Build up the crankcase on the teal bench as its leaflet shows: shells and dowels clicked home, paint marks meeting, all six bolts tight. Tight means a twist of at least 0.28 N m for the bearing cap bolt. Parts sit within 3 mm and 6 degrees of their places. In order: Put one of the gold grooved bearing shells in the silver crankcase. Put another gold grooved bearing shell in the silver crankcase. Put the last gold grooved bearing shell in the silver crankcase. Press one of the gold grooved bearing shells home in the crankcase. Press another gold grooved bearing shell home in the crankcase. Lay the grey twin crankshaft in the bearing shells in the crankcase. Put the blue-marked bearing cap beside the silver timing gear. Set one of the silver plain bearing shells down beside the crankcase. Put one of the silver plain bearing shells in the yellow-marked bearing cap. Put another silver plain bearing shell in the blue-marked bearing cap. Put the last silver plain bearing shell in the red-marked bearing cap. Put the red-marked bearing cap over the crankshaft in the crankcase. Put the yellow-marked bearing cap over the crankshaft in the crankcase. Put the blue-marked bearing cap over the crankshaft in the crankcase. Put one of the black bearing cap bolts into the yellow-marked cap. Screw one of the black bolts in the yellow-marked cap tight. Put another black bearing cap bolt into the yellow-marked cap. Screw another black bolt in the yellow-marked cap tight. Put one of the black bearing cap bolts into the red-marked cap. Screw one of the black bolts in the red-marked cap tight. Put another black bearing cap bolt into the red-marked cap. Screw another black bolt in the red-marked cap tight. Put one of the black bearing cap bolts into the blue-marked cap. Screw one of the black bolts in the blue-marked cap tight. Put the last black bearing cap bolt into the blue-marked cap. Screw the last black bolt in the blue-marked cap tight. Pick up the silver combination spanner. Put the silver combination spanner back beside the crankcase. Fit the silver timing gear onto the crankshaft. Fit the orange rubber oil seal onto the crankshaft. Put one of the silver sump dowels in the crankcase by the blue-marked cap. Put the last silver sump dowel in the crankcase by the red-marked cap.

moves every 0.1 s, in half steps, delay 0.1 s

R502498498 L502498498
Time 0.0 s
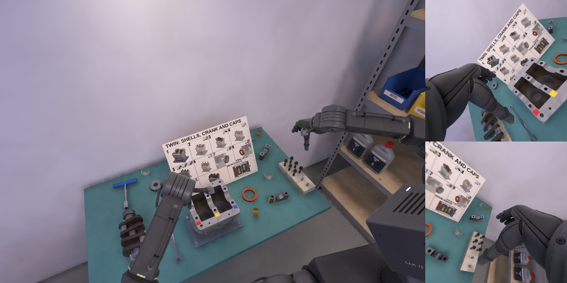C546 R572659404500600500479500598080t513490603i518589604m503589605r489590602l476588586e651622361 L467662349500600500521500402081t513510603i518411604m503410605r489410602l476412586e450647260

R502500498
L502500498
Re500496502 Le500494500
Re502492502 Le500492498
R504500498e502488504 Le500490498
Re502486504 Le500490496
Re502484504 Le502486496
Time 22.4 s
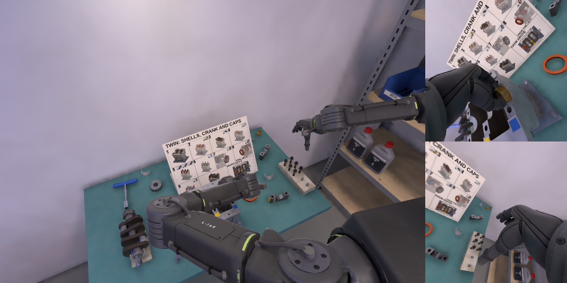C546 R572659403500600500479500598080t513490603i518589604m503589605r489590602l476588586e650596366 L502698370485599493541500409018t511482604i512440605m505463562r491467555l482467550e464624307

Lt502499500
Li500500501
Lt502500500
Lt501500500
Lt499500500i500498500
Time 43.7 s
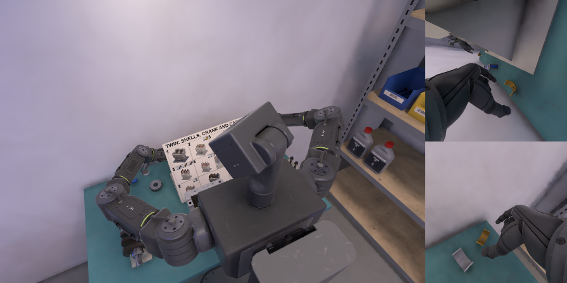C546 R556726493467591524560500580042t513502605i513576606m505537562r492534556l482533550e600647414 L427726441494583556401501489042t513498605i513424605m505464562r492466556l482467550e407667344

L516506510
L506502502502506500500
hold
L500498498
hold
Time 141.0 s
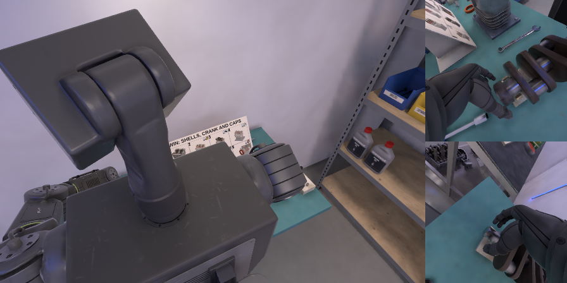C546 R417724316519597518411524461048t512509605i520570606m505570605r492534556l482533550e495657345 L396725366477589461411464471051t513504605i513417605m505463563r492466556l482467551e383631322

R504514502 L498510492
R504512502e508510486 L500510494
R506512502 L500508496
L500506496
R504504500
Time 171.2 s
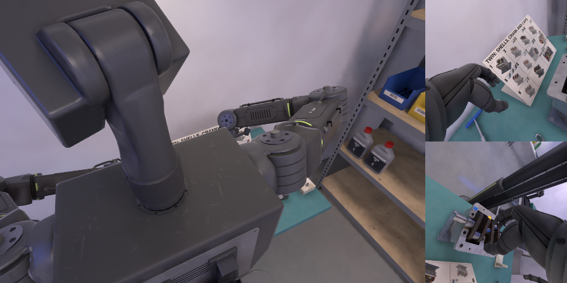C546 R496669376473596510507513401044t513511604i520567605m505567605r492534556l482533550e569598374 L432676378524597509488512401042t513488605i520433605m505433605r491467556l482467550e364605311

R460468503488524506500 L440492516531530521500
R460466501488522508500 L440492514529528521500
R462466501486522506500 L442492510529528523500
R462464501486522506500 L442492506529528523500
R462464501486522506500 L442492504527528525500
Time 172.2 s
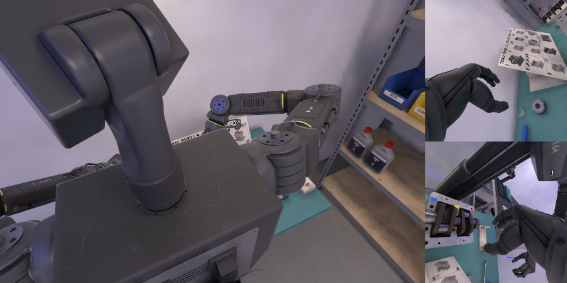C546 R481656377467594502477493403044t513511604i520567605m505567605r492534556l482533550e566598377 L408673383503591540444535425043t513488605i520433605m505433605r491467556l482467550e356603297

R466458501482520507500 L444496486523528529500
R466456501482518507500 L443496484521528529500
R468456501482518507500 L443496480521530531500
R468454501480518507500 L443494478521530531500
R470454501480518507500 L443496476521530531500
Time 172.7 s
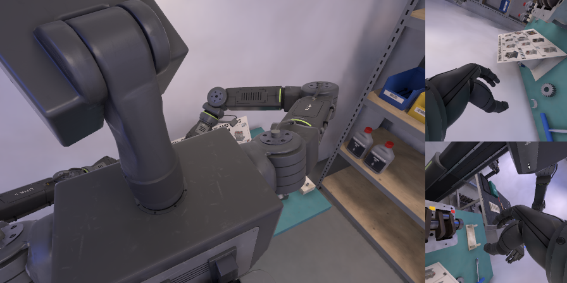C546 R473647378462592494465480409044t513511604i520567605m505567605r492534556l482533550e564596378 L396672381494583555423531444043t513488605i520433605m505433605r491467556l482467550e354604287

R472454501480516509500 L443496472519528531500
R474452501480516509500 L445496470517530532500
R474450503478514509500 L445496466517530532500
R476450503478514507500 L445498464517530532500
R476450503478514507500e492494508 L447500462515530532500
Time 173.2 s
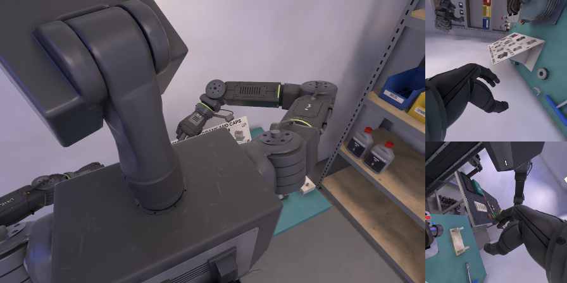C546 R467636378456589485455464418044t513511604i520567605m505567605r492534556l482533550e563596379 L383671376489572568407516468043t513488605i520433605m505433605r491467556l482467550e353606277

R478450503478514507500 L447502458515532532500
R480448503476514507500 L449500455513532532500
R480446503476512509500 L449500452513532532500
R482446503476512509500 L450500449511532532500
R484450500478510507500 L452502449509530530500
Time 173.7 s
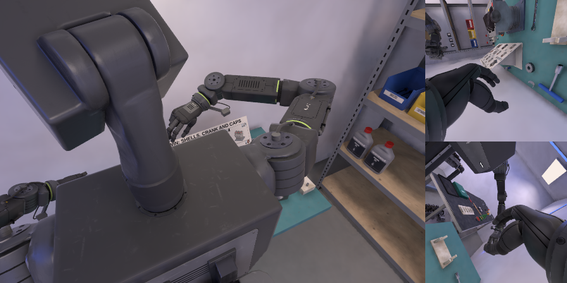C546 R461625379450583475450449430044t513511604i520567605m505567605r492534556l482533550e561596380 L372671367490562578400496491043t513488605i520433605m505433605r491467556l482467550e352605268

R488456500480508507500 L457500453509528526500
R490466500484506504500e494514500 L467500463507522520500
R494474500488506504500 L475500473504516516500
L486500484502510510500
hold
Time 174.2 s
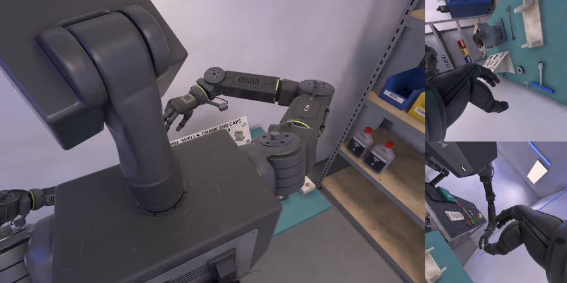C546 R459617379446578468448440440044t513511604i520567605m505567605r492534556l482533550e561597381 L364671359495557582402480507043t513488605i520433605m505433605r491467556l482467550e352603263

hold
R502498498
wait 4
L504498498
R504500498
L504498498
hold
hold
B501500498
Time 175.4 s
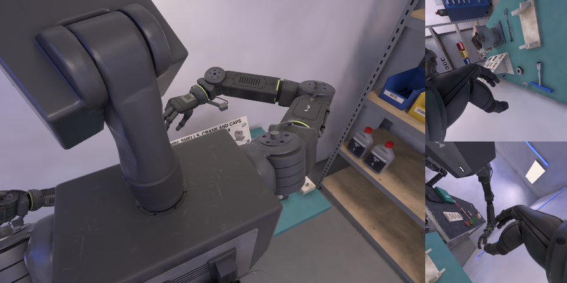C546 R459617379446578468448439441044t513511604i520567605m505567605r492534556l482533550e561597380 L364671359495557582403479509043t513488605i520433605m505433605r491467556l482467550e352602263

B504500489
B508500475
B513500461
B518500449
B522500438
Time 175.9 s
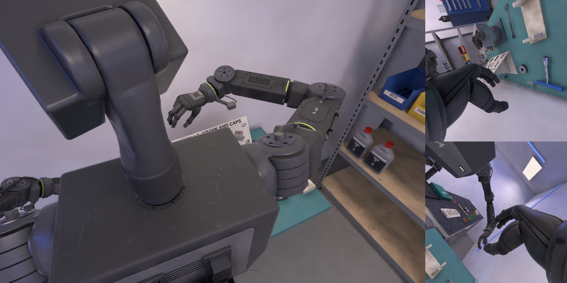C546 R464617383444578472444439444044t513511604i520567605m505567605r492534556l482533550e566597378 L368671369501556583403479515043t513488605i520433605m505433605r491467556l482467550e350602275

B524500431
B525500427
B525500427
B524499429
B522499435
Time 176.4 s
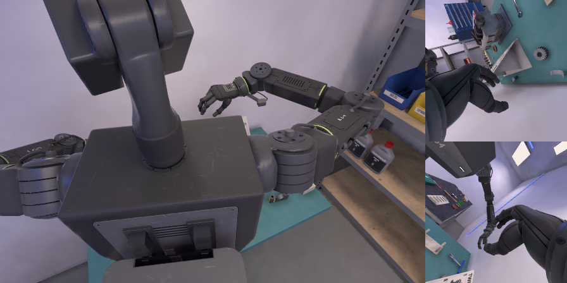C546 R489617397438578489431439462044t513511604i520567605m505567605r492534556l482533550e584597365 L394671411524557579411479541043t513488605i520433605m505433605r491467556l482467550e349602320

B519500444
B516500455
B511500468
B506500482
hold
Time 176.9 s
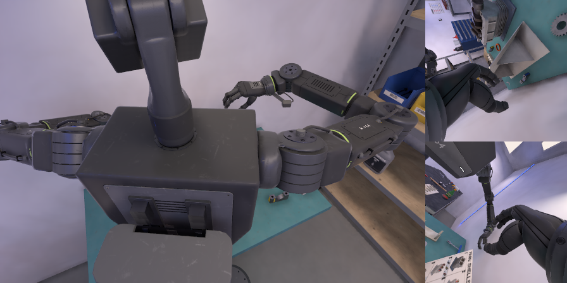C546 R507617402437577499425439475044t513511604i520567605m505567605r492534556l482533550e596597352 L415671432537557574420479556043t513488605i520433605m505433605r491467556l482467550e356602353

hold
hold
hold
hold
hold
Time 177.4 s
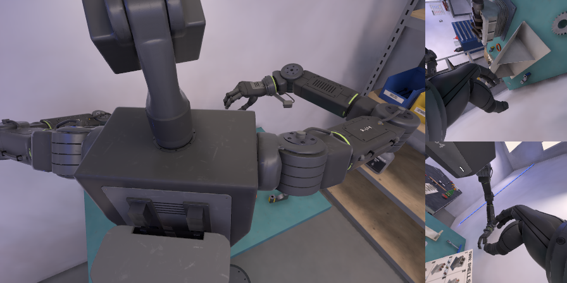C546 R507617401437578500425439475044t513511604i520567605m505567605r492534556l482533550e596597351 L415671432537557574420479556043t513488605i520433605m505433605r491467556l482467550e357602355

hold
hold
hold
hold
hold
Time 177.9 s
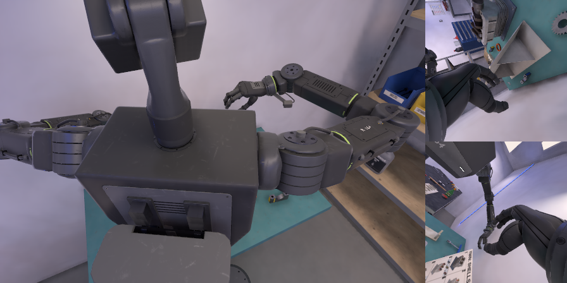C546 R507617401437578500425439475044t513511604i520567605m505567605r492534556l482533550e596597351 L415671432537557574420479556043t513488605i520433605m505433605r491467556l482467550e357602355

hold
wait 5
R502502498 L500500498
R502508498e498510502 L500508498e502510502
R500518496e498520502 L500518498e502522502
R500532496e498534502 L502532498e502536502
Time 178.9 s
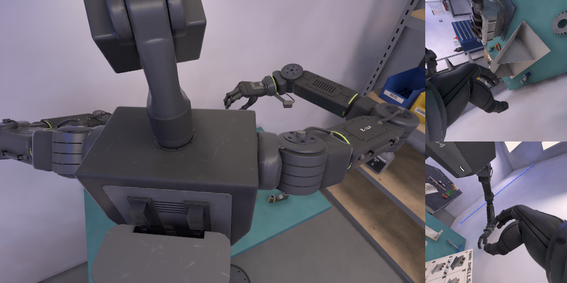C546 R508617402437578500425439475044t513511604i520567605m505567605r492534556l482533550e596598351 L415671432537557574420479556043t513488605i520433605m505433605r491467556l482467550e357602355

R500544496e498544502 L502544498e502546504
R500558498e498554502 L502556498e502554504
R502562498e498558502 L500562498e502560504
R502562498e498560502 L500562498e502562504
R502558498e498558502 L500558498e502560502
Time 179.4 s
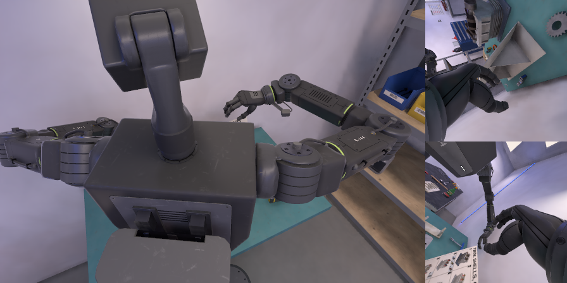C546 R507627402437578500425439475044t513511604i520567605m505567605r492534556l482533550e596606351 L415681432537557574420479556043t513488605i520433605m505433605r491467556l482467550e357611355

R500552496e498554502 L502550496e500554502
R500550496e498554502 L502550496e500554502
R500552496e498556502 L500552498e500556502
R500554498e498558502 L500556498e502558502
R500554498e498554502 L500552498e502556502
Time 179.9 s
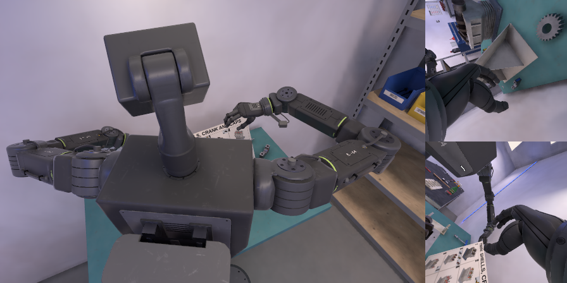C546 R507637401437578500425439475044t513511604i520567605m505567605r492534556l482533550e596618351 L415691432537557574420479556043t513488605i520433605m505433605r491467556l482467550e357623355

R502550498e498552502 L500550498e502552502
R502548498e500550502 L500546498e500550502
R502552498e498554502 L502552498e502554502
R500548498e498550502 L502548498e500552502
R500548498e498550502 L502548498e500552502
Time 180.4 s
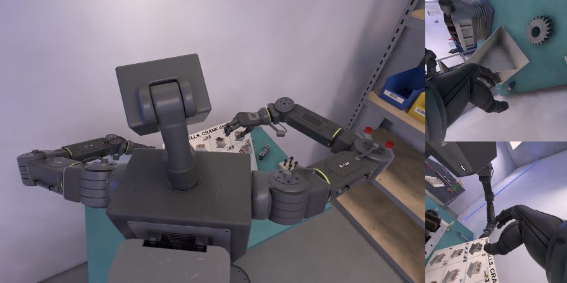C546 R508649402437578500425439475044t513511604i520567605m505567605r492534556l482533550e596629351 L415704432537557574420479556043t513488605i520433605m505433605r491467556l482467550e357634355

R500550498e500552502 L500550498e500552502
R500556496e500556502 L500554498e500558502
R500558496e498560502 L500558498e502560502
R502554498e498556502 L500554498e502558502
R502550498e498554502 L500550498e502554502
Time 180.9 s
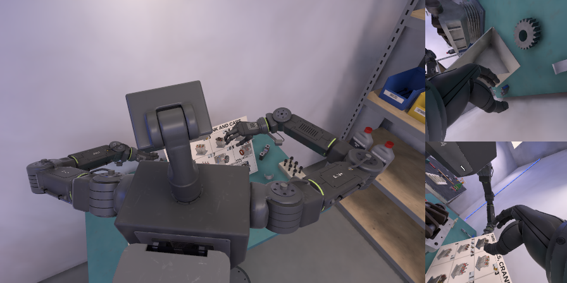C546 R507661401437578500425439475044t513511604i520567605m505567605r492534556l482533550e596640351 L415715432537557574420479556043t513488605i520433605m505433605r491467556l482467550e357645355

R502544498e500548502 L500542498e500548500
R500532496e500542502 L502532498e498540500
R500520498 L502518498
R500508498
hold
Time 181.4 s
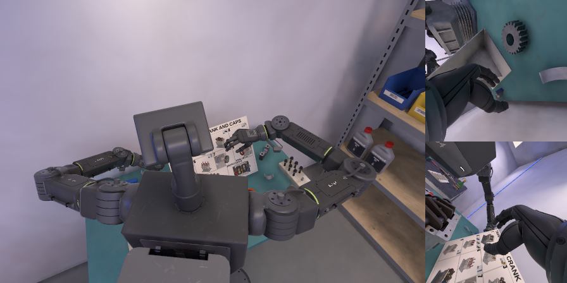C546 R507669401437578500425439475044t513511604i520567605m505567605r492534556l482533550e596649351 L415723432537557574420479556043t513488605i520433605m505433605r491467556l482467550e357654355

hold
hold
L500500498
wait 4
L504500500
L510502502
L512504504
L514504506
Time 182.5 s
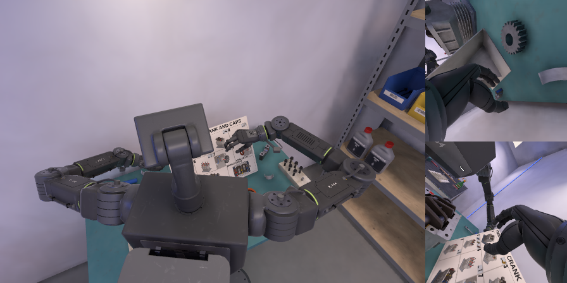C546 R507669402437578500425439475044t513511604i520567605m505567605r492534556l482533550e596650351 L416724432537557574420479556043t513488605i520433605m505433605r491467556l482467550e357655355

L514504506
L514502506
L512502504
L512502504
L512504506
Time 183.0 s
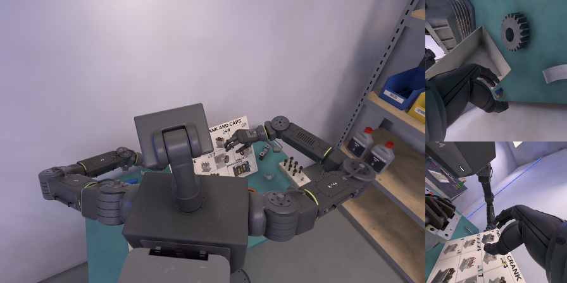C546 R507669402437578500425439475044t513511604i520567605m505567605r492534556l482533550e596650351 L419725433537557574420479556043t513488605i520433605m505433605r491467556l482467550e358656357

L514504506
L514504506
L514502506
L514502506
L512504506
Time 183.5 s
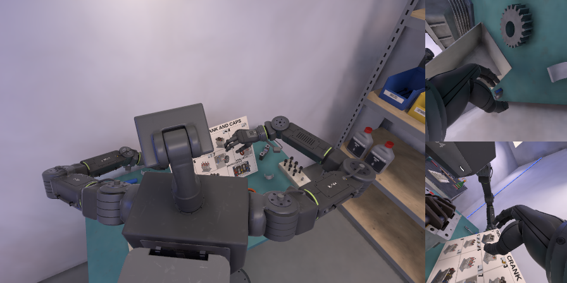C546 R507669402437578500425439475044t513511604i520567605m505567605r492534556l482533550e596650351 L421726435537557574420479556043t513488605i520433605m505433605r491467556l482467550e359657359

L512504504
L512504504
L512502506
L514502506
L514502506
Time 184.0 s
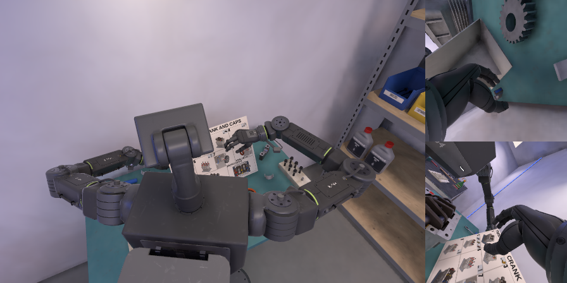C546 R507669402437578500425439475044t513511604i520567605m505567605r492534556l482533550e596650351 L424727436537557574420479556043t513488605i520433605m505433605r491467556l482467550e361659361

L514502506
L512504506
L512504504
L512504504
L512502504
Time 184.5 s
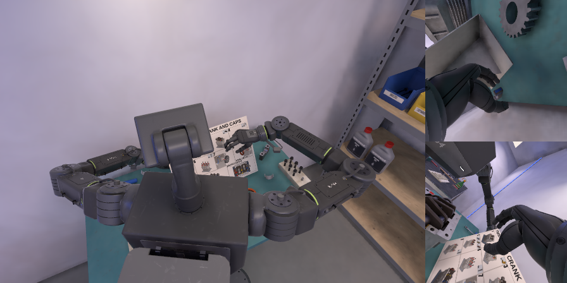C546 R507669402437578500425439475044t513511604i520567605m505567605r492534556l482533550e596650351 L426727438537557574420479556043t513488605i520433605m505433605r491467556l482467550e362660363

L512502506
L512502506
L514504506
L514502506
L514502506
